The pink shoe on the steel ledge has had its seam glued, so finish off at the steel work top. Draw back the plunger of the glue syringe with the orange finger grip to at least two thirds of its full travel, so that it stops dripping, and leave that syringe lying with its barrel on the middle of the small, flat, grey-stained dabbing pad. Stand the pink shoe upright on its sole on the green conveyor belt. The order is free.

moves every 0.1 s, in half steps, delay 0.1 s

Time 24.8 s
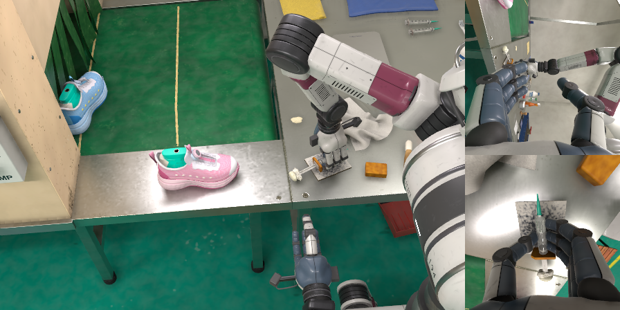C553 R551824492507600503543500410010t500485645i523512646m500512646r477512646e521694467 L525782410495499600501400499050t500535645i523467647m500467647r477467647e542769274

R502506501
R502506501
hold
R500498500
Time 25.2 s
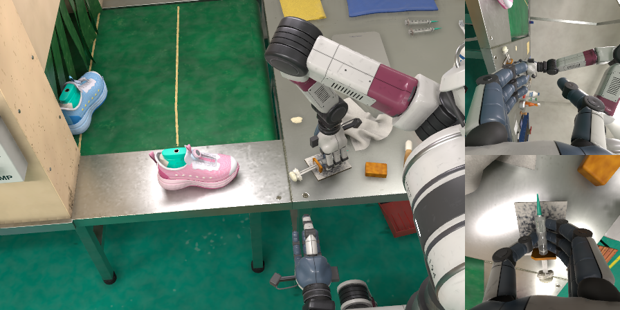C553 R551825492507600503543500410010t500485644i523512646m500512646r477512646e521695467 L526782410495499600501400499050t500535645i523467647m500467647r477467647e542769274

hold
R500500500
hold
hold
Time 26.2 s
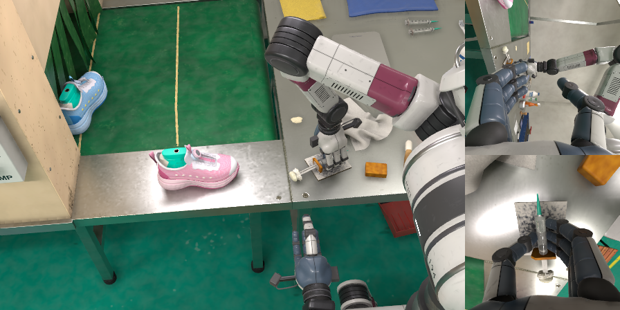C553 R551825492507600503543500410013t500483645i523513647m500513647r477513647e521695467 L526782410495499600501400499050t500535645i523467647m500467647r477467647e542769274

Rt500492500i500509500m500509500r500509500
Rt500486500i500515500m500515500r500515500
Rt500488500i500513500
Rt500492500r500509500
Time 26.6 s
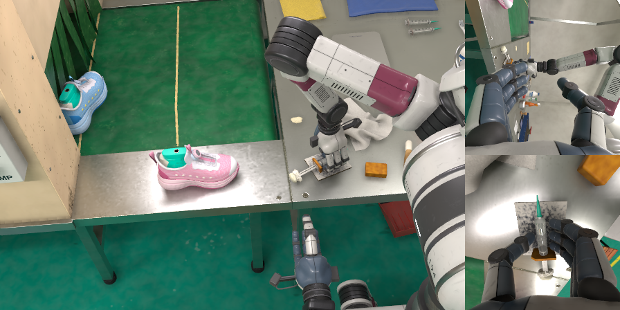C553 R551825492507600503543500410028t500476645i523522647m500522647r477522646e521695467 L525782410495499600501400499050t500535645i523467647m500467647r477467647e542769274

Rm500504500
hold
Ri500501500
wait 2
R500488500t500491500i500509500m500509500r500508500
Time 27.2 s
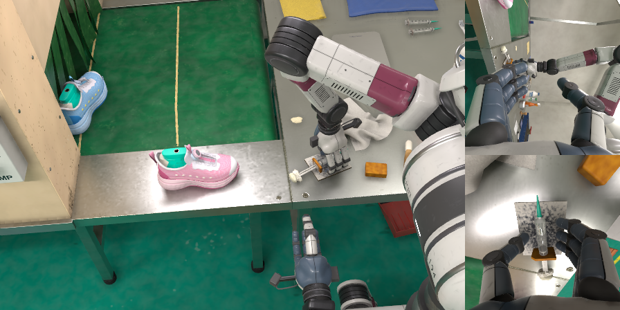C553 R551825492507600503543500410044t500468645i523530647m500530647r477530646e521695467 L525782410495499600501400499050t500535645i523467647m500467647r477467647e542769274

R500476500499500502500t500483500i500517500m500517500r500517500
R498468499t500476500i500524500m500524500r500524500
R498464499499502502500t500473500i500526500m500526500r500527500
R498462499499502502500t500470499i500523500m500523500r500523500
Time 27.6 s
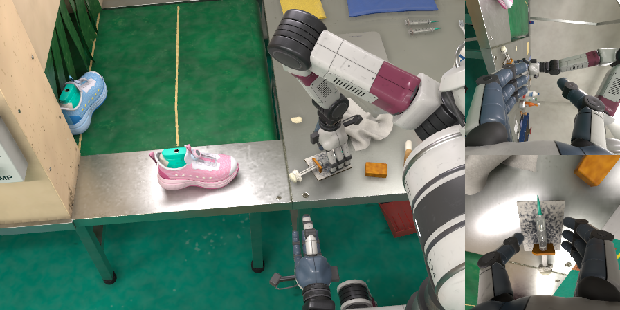C553 R551821492507600503543500410072t500455645i523545647m500545647r477545647e523690467 L526782410495499600501400499050t500535645i523467647m500467647r477467647e542769274

R498460499498500503500t500477499i500517500m500517500r500517500
R496462500500500504500i500510500m500510500r500510500
R493466500500504504500i500507499m500507499r500507499
R486468500497506508500t500498500
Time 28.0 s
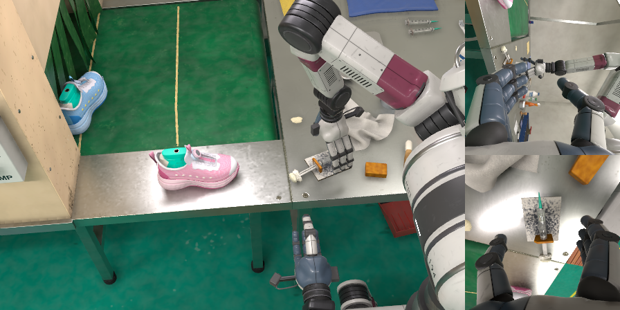C553 R551812492504600502542500409126t500426645i523570647m500570647r477570647e529680468 L526782410495499600501400499050t500535645i523467647m500467647r477467647e542769274

R478468498496506510500r500502500
R468468499496508510500i500501500m500501500
R457468497496508510500
R447468497495508511500
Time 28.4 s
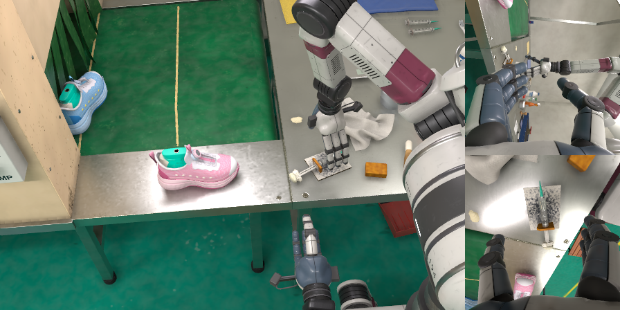C553 R546805491498600500538501407126t500424645i523574646m500574646r477574647e536671469 L526782410495499600501400499050t500535645i523467647m500467647r477467647e542769274

R440468498495508511500
R431470497494510513500
R425474495496510514500
R422478496496508514500
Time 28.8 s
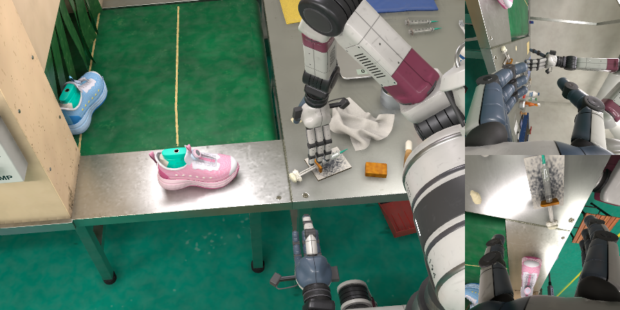C553 R533798491489599497531500405126t500424645i523574647m500574647r477574647e537666463 L526782410495499600501400499050t500535645i523467647m500467647r477467647e542769274

R421482497496508514500
R423486499496508514500e495502490
R426490498496508514500e495504497
R428494497497510512500e494506501
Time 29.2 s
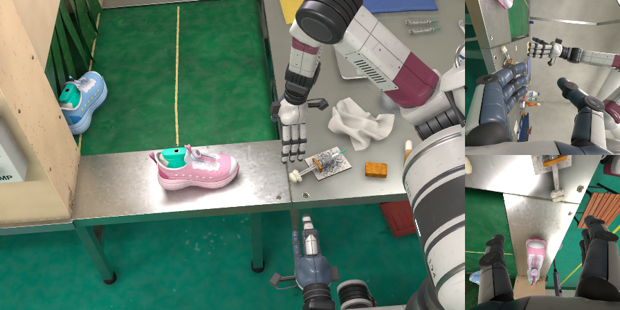C553 R516794490480598495525500403126t500424645i523574647m500574647r477574647e536666457 L525782410495499600501400499050t500535645i523467647m500467647r477467647e542769274

R433498498497510512500
R436502497497508512500
R437502498500508512500
R440500498500508512500
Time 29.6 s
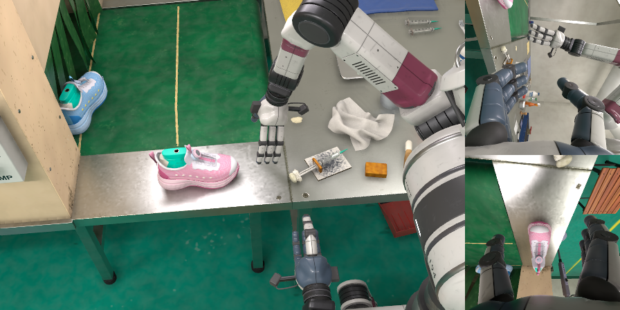C553 R501794489471596494518500402126t500424645i523574647m500574647r477574647e534668457 L526782410495499600501400499050t500535645i523467647m500467647r477467647e542769274

R443500497500506512500
R443500500498506511500
R444500498498508511500
R447502497498508511500
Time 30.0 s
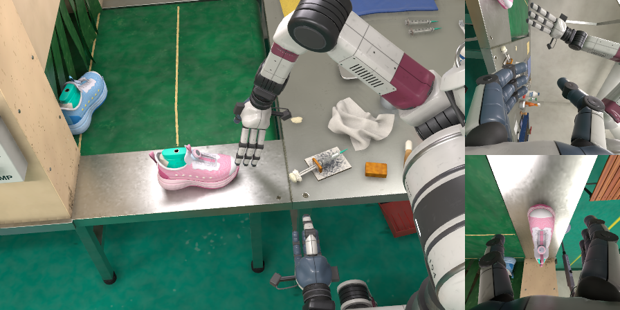C553 R488794489464593495513500401126t500424645i523574647m500574647r477574647e531671457 L526782410495499600501400500050t500535645i523467647m500467647r477467647e542769274

R452502498498506511500
R453502499499504509500
R456502498500504507500
R462502497500504507500e496510507
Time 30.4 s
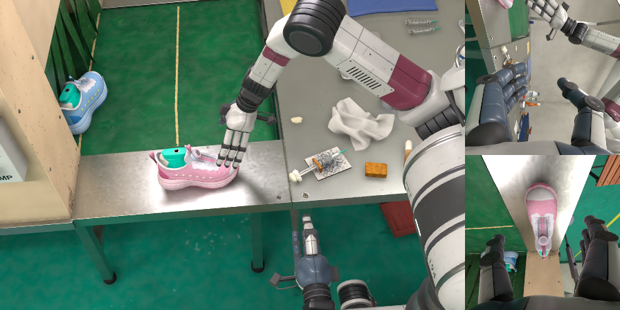C553 R477794488457590496508500400126t500424645i523574647m500574647r477574647e529674458 L526782410495499600501400500050t500535645i523467647m500467647r477467647e542769274

R465502499500506507500
R469502500498504506500
R477502499500502504500
R487500499
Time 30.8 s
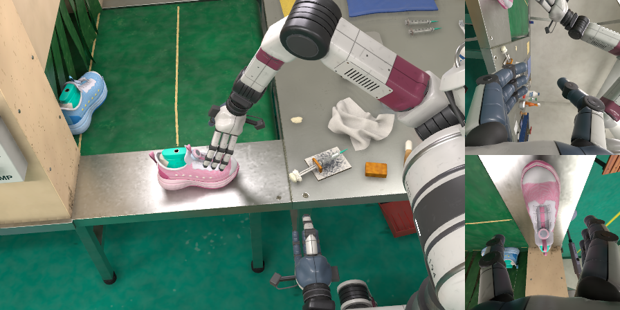C553 R470795488453588497505500400126t500424645i523574647m500574647r477574647e528676458 L526782410495499600501400500050t500535645i523467647m500467647r477467647e542769274

hold
hold
hold
R496506500t500509500i500491500m500491500r500491500
R493514500t500512500i500488500m500488500r500488500
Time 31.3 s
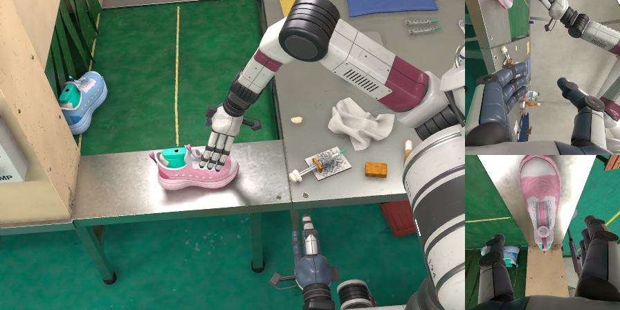C553 R468795488452588498505500400126t500424645i523574647m500574647r477574647e527677458 L525782410495499600501400499050t500535645i523467647m500467647r477467647e542769274

R490520501t500511500i500489500m500489500r500489500
R486524500t500505501i500501500m500501500r500501500
R484528499t500509502i500496501m500496501r500497501
R484530499t500500499i500497499m500497499r500497499
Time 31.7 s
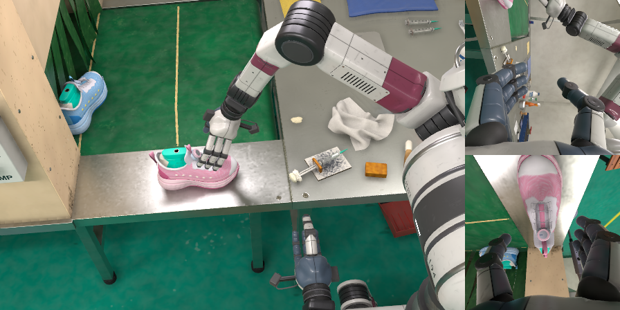C553 R466799487452588497505500400109t500436646i523563647m500563647r477563647e525680459 L525782410495499600501400500050t500535645i523467647m500467647r477467647e542769274

R481532500t500500498i500497499m500497499r500498499
R481534500t500500498i500499499m500499499r500498499
R481536500t500508501i500496501m500496501r500497501
R479536499t500501500i500499500m500499500r500499500
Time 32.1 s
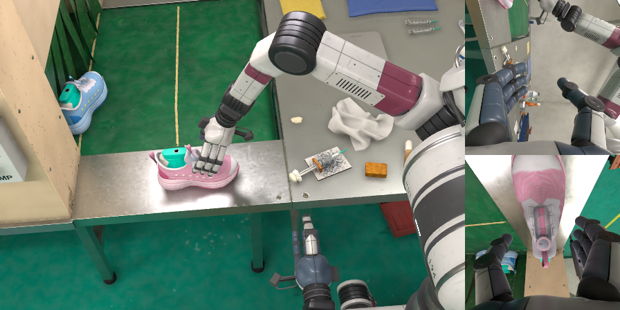C553 R462806487452588497505500400105t500438645i523560646m500560646r477561647e522687459 L526782410495499600501400500050t500535645i523467647m500467647r477467647e542769274

R481534497
R482530498
R484526499i500501500m500501500
R486524500
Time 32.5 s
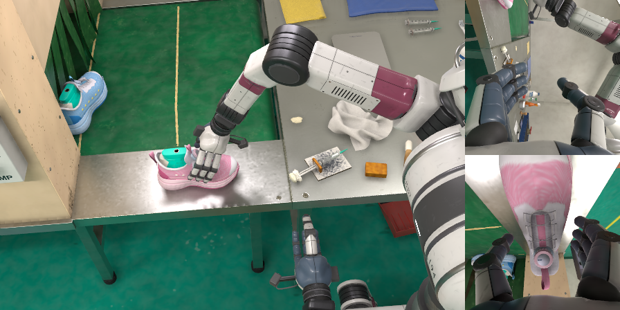C553 R458813487452588497505500400101t500440645i523559647m500559647r477559647e518695459 L525782410495500600501400500050t500535645i523467647m500467647r477467647e542769274

R488520500
R491516499
R496510500
hold
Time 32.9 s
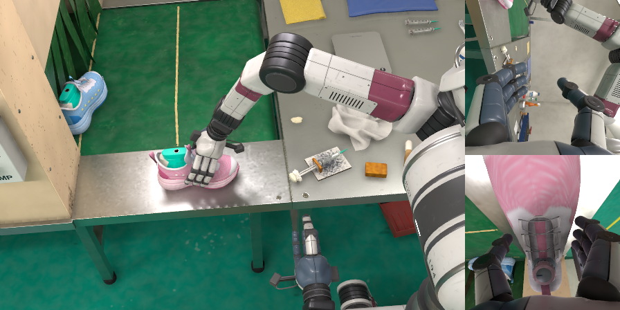C553 R455818487452588497505500400103t500439645i523560647m500559647r477560647e517700459 L525782410495499600501400500050t500535645i523467647m500467647r477467647e542769274

R500500500
hold
Rt500505500i500496500m500496500r500496500
Ri500495500m500495500
Rt500505500i500495500m500495500r500496500
Ri500495500m500495500r500495500
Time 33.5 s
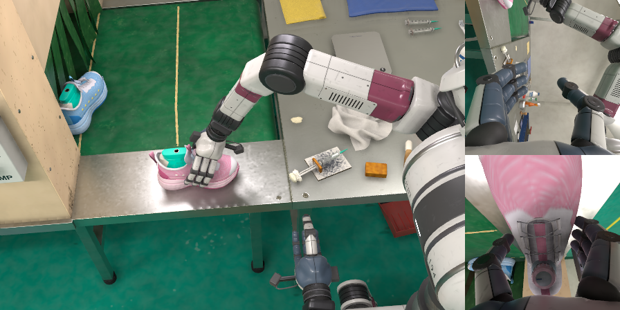C553 R455818487452588498505500400097t500442645i523557647m500557647r477557647e517700459 L525782410495499600501400499050t500535645i523467647m500467647r477467647e542769274

Ri500495500m500495500
Rt500502500i500495500m500495500r500495500
Rt500503500i500495500m500495500r500495500
Rt500504500i500495500m500495500r500495500
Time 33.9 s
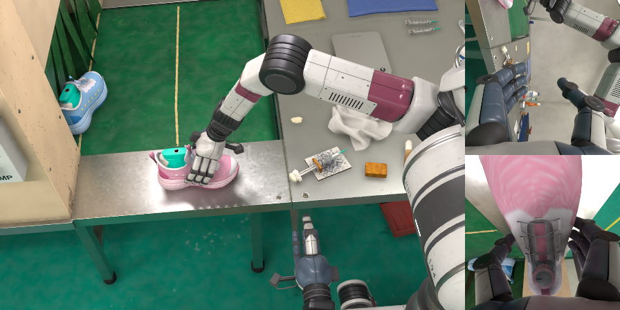C553 R455818487452588498505500400089t500444645i523551647m500551647r477552647e517700459 L525782410495499600501400499050t500535645i523467647m500467647r477467647e542769274

Rt500504500i500495500m500495500r500495500
Rt500504500i500500501m500495500r500495500
Rt500504500i500501500m500495500r500495500
Rt500504500m500495500r500495500
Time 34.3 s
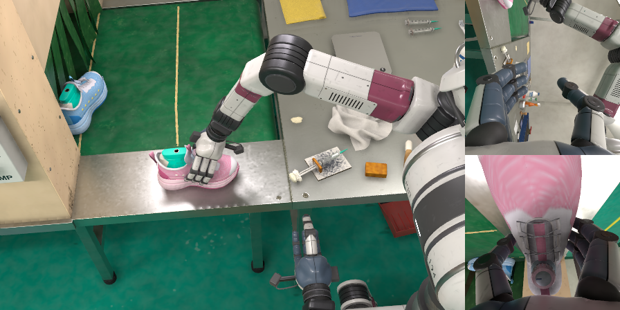C553 R455818487452588498505500400080t500448645i523549647m500545647r477546647e517700459 L525782410495499600501400499050t500535645i523467647m500467647r477467647e542769274

Rt500504500m500499500r500495500
Rt500504500m500501500r500495500
Rt500504500m500501500r500495500
Rt500504500m500499500r500499500
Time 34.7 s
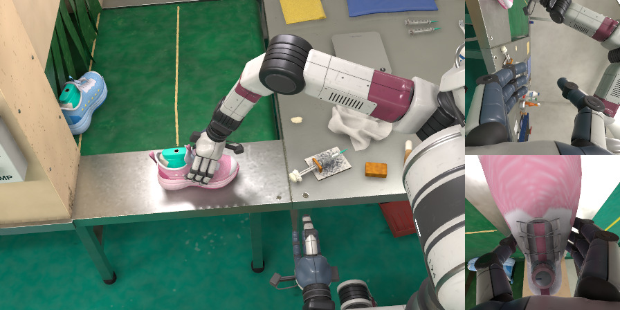C553 R455818487452588498505500400075t500452645i523549647m500545647r477541647e517700459 L525782410495499600501400499050t500535645i523467647m500467647r477467647e542769274

Rm500499500r500501500
Rt500504500r500501500
Rt500504500
Rt500504500
Rt500504500
Rt500505500
Rt500505500
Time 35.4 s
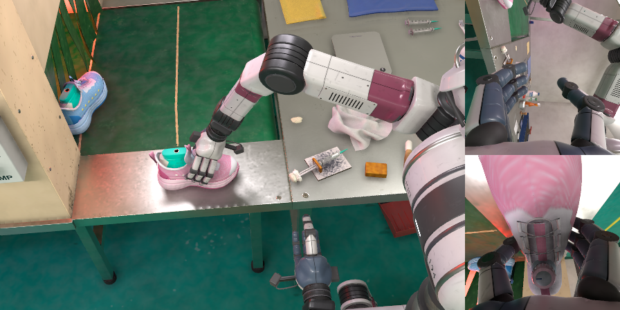C553 R455818487452588498505500400068t500459645i523550647m500545647r477542647e517700459 L525782410495499600501400499050t500535645i523467647m500467647r477467647e542769274

Rt500505499i500497500m500497500r500497500
Rt500518496i500489500m500489499r500489499
Rt500531491i500482499m500481498r500482497
Rt500535489i500480499m500479498r500480497
Rt500536487i500479498m500478497r500479496
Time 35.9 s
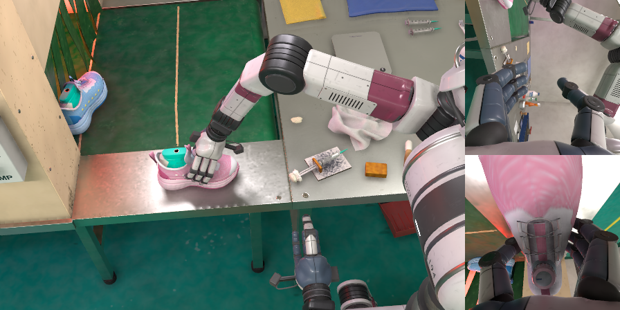C553 R455818487452588497505500400063t500462645i523547646m500543646r477540646e517700459 L525782410495499600501400499050t500535645i523467647m500467647r477467647e542769274

Ri500479498
Rt500536488
hold
R500498500
R500490500
R502480501
R501468503
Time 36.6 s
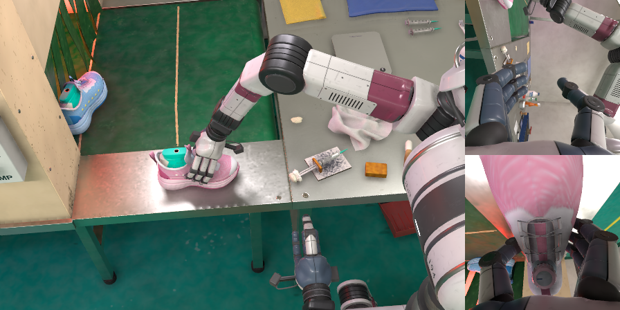C553 R455818487452588497505499400063t500463644i523547646m500543646r477540646e517700459 L525782410495499600501400500050t500535645i523467647m500467647r477467647e542769274

R501462503
R502464504501502503500
R505474508
R504484512500504500500
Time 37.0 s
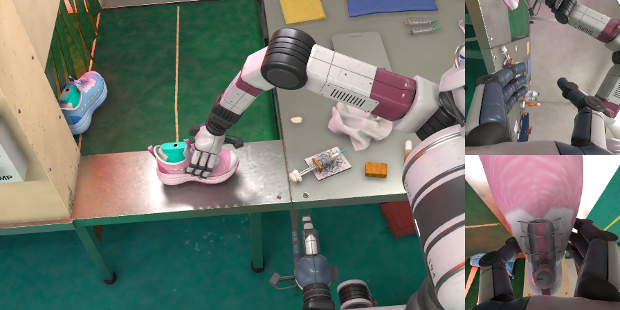C553 R455812488452588498504500400063t500463644i523547646m500543646r477540646e518695458 L525782410495499600501400499050t500535645i523467647m500467647r477467647e542769274

R505492515500506500500
R503494521500508500500
R506494528500508500500
R508494536500508500500
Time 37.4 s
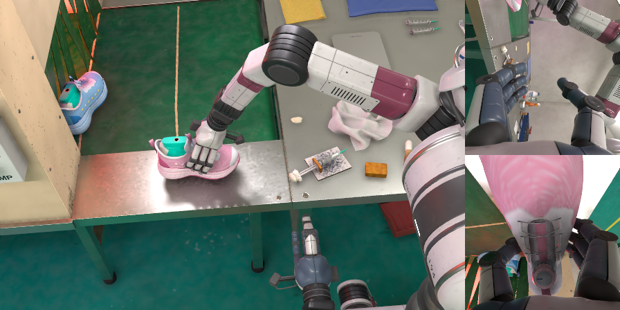C553 R456810491452588500500500400063t500463644i523547646m500543646r477540646e519694459 L525782410495499600501400499050t500535645i523467647m500467647r477467647e542769274

R509494541500508500500
R508494548500508500500
R509494553500510500500e505510529
R510492559502510501500
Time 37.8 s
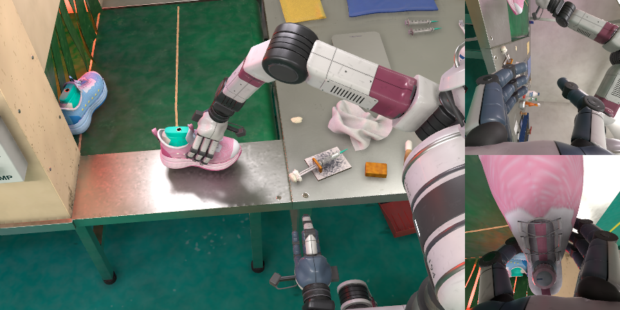C553 R457810500452588502494500400063t500463644i523547646m500543646r477540646e519696462 L525782410495499600501400500050t500535645i523467647m500467647r477467647e542769274

R509492560501510503500
R510494563499510502500
R510496566500508500500
R509494565502508501500
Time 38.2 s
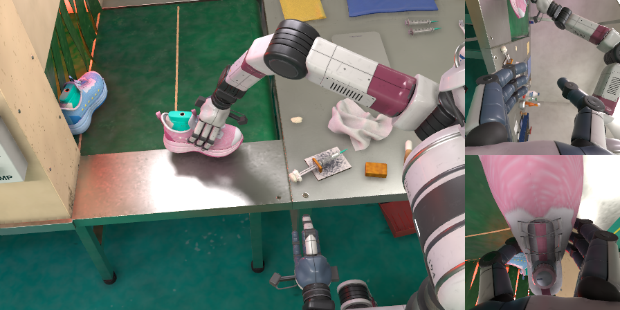C553 R459810513452588506487499401063t500463644i523547646m500543646r477540646e520698468 L525782410495499600501400500050t500535645i523467647m500467647r477467647e542769274

R507492564502510501500
R509494560500510500500
R510496559500508500500
R510498556502508501500
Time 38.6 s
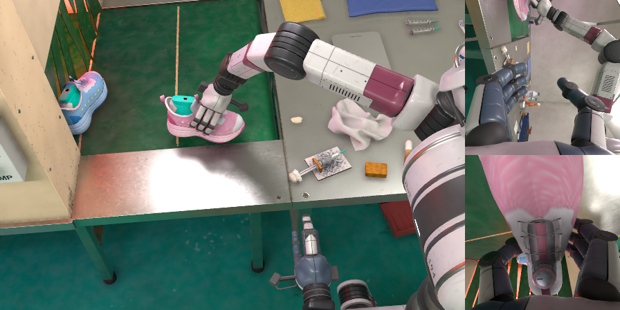C553 R461809527453588509480499402063t500463644i523547646m500543646r477540646e521704473 L525782410495500600501400500050t500535645i523467647m500467647r477467647e542769274

R508496550502508501500
R507496545502508501500
R508496540502508501500
R508500536
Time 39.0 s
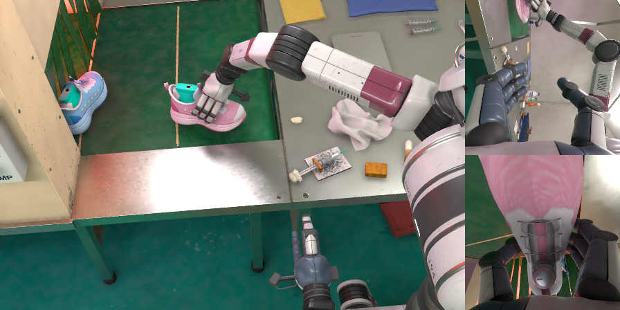C553 R462810538453588512475500403063t500463644i523547646m500543646r477540646e522709477 L525782410495500600501400500050t500535645i523467647m500467647r477467647e542769274

R509504531500504500500
R506510528500504500500
R506510525501504503500
R506508520
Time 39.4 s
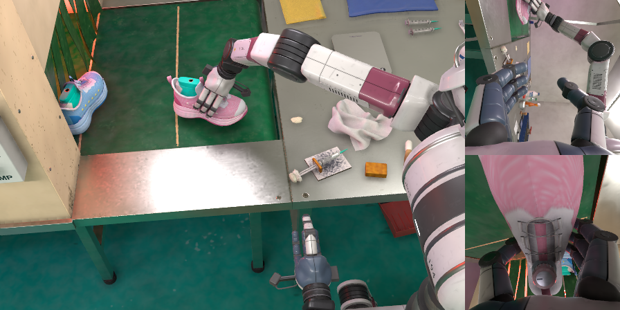C553 R464812545454588513471500404063t500463644i523547646m500543646r477540646e523714480 L525782410495500600501400500050t500535645i523467647m500467647r477467647e542769274

R505506515500502500500
R504502509
hold
hold
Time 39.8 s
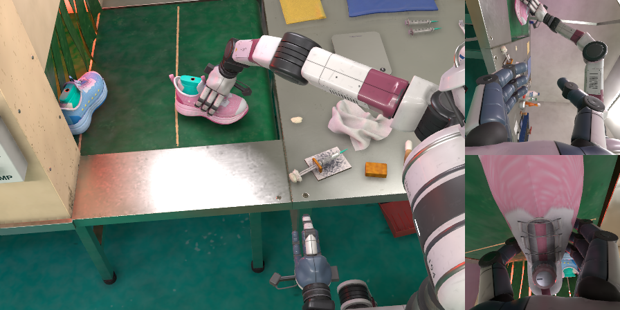C553 R464814549454588514470500405063t500463644i523547646m500543646r477540646e524718483 L525782410495500600501400500050t500535645i523467647m500467647r477467647e542769274

hold
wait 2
R499494497
hold
hold
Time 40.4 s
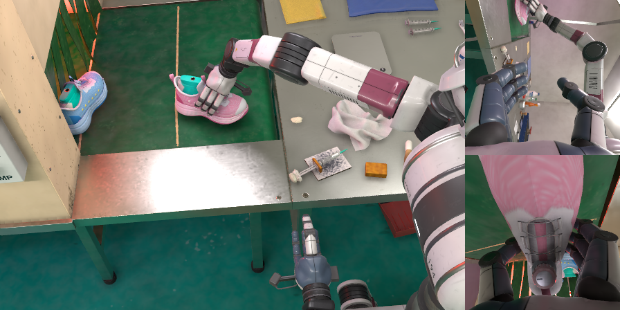C553 R464814549454588514470500405063t500463644i523547646m500543646r477540646e524718483 L525782410495500600501400500050t500535645i523467647m500467647r477467647e542769274

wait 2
R503496499
R503500499
hold
R500502500
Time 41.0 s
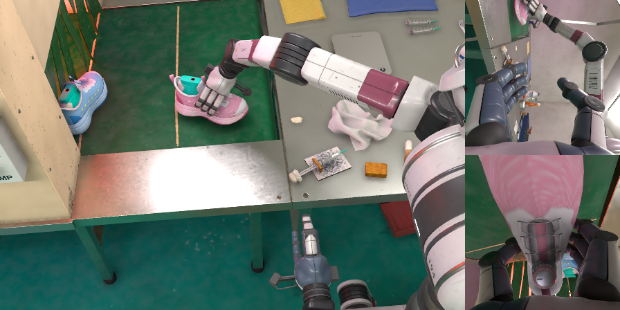C553 R464815549454588514470500405063t500463644i523547646m500543646r477540646e524718483 L525782410495499600501400500050t500535645i523467647m500467647r477467647e542769274

R500502500
R501504498
R501504498
R501504498
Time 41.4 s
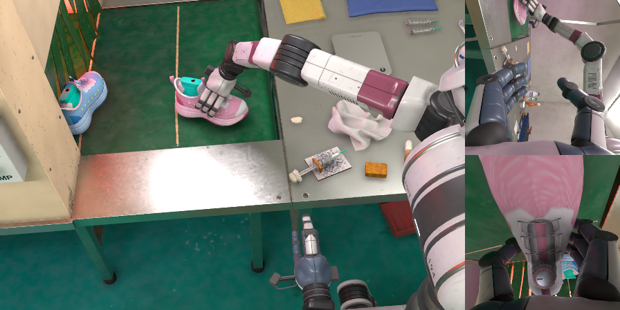C553 R464816549454588514470500405063t500463644i523547646m500543646r477540646e524720483 L525782410495500600501400500050t500535645i523467647m500467647r477467647e542769274

R500504500
R500506500
R501506498
R501504498
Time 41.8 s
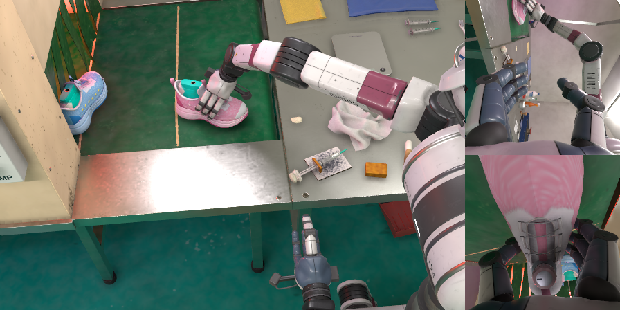C553 R464818549454588514470500405063t500463644i523547646m500543646r477540646e524722483 L525782410495500600501400500050t500535645i523467647m500467647r477467647e542769274

R501504498
R501506498
R500506500
R500506500
